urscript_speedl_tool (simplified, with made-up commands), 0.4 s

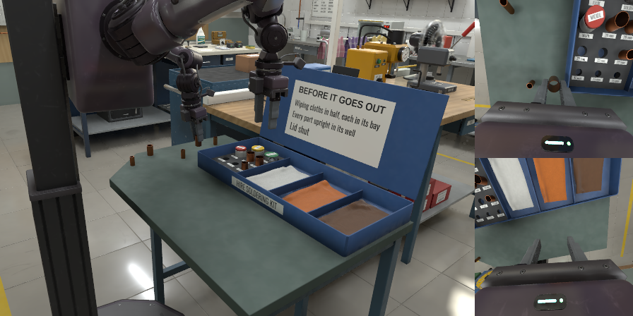R 81 280 952, -1 100 0, 49 0 -87, 53. L -132 462 1338, 14 98 10, 60 0 -80, 23. Base. Camera 562, 1 37 93, 100 -3 0

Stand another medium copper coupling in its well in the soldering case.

right: speedl(in_tool([0.000, 0.000, 0.000, 0.00, 0.00, 0.00]), a=5)
right: rq_move(132)
left: speedl(in_tool([0.104, 0.159, 0.001, 0.00, 0.00, 0.00]), a=5)
left: rq_move(206)
set_base([0.000, 0.000, 0.000])
